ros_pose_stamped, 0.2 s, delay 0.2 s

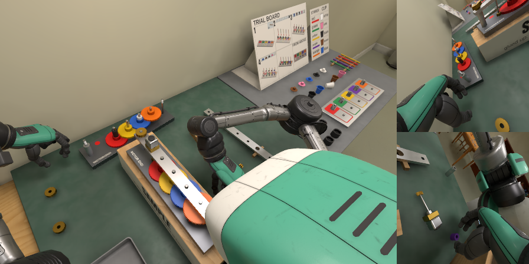R 344 -77 44, -14 26 -96, -88 -47 0, 30, tips 15 24 124, 24 69 125, 7 69 125, -10 40 66, -22 39 60. L 708 249 69, 0 0 -100, -25 97 0, 33, tips 15 -22 125, 24 -70 125, 7 -71 126, -10 -40 66, -21 -39 59. Base. Camera 201 189 621, 48 -46 -75, -62 -78 8
right_pose: {position: {x: 0.3436, y: -0.0771, z: 0.0438}, orientation: {x: -0.849, y: 0.508, z: 0.126, w: 0.075}}
right_gripper: {position: 0.0303}
right_thumb: {thumb_x: 0.0150, thumb_y: 0.0241, thumb_z: 0.1242}
right_index: {index_x: 0.0238, index_y: 0.0694, index_z: 0.1251}
right_middle: {middle_x: 0.0066, middle_y: 0.0694, middle_z: 0.1250}
right_ring: {ring_x: -0.0101, ring_y: 0.0400, ring_z: 0.0661}
right_little: {little_x: -0.0216, little_y: 0.0390, little_z: 0.0597}
left_pose: {position: {x: 0.7079, y: 0.2491, z: 0.0692}, orientation: {x: 0.126, y: -0.992, z: -0.002, w: 0.001}}
left_gripper: {position: 0.0328}
left_thumb: {thumb_x: 0.0150, thumb_y: -0.0225, thumb_z: 0.1249}
left_index: {index_x: 0.0238, index_y: -0.0700, index_z: 0.1253}
left_middle: {middle_x: 0.0067, middle_y: -0.0706, middle_z: 0.1256}
left_ring: {ring_x: -0.0100, ring_y: -0.0398, ring_z: 0.0662}
left_little: {little_x: -0.0209, little_y: -0.0389, little_z: 0.0593}
base: {forward: 0.0000, left: 0.0000, turn_left: 0.000}

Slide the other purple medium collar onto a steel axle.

right_pose: {position: {x: 0.3424, y: -0.0760, z: 0.0383}, orientation: {x: -0.849, y: 0.508, z: 0.126, w: 0.075}}
right_gripper: {position: 0.0306}
right_thumb: {thumb_x: 0.0151, thumb_y: 0.0237, thumb_z: 0.1243}
right_index: {index_x: 0.0238, index_y: 0.0694, index_z: 0.1256}
right_middle: {middle_x: 0.0066, middle_y: 0.0692, middle_z: 0.1251}
right_ring: {ring_x: -0.0096, ring_y: 0.0402, ring_z: 0.0661}
right_little: {little_x: -0.0213, little_y: 0.0394, little_z: 0.0596}
left_pose: {position: {x: 0.7080, y: 0.2491, z: 0.0691}, orientation: {x: 0.126, y: -0.992, z: -0.002, w: 0.001}}
left_gripper: {position: 0.0331}
left_thumb: {thumb_x: 0.0152, thumb_y: -0.0223, thumb_z: 0.1248}
left_index: {index_x: 0.0238, index_y: -0.0698, index_z: 0.1253}
left_middle: {middle_x: 0.0066, middle_y: -0.0706, middle_z: 0.1256}
left_ring: {ring_x: -0.0101, ring_y: -0.0398, ring_z: 0.0661}
left_little: {little_x: -0.0212, little_y: -0.0393, little_z: 0.0591}
base: {forward: 0.0002, left: 0.0000, turn_left: 0.000}
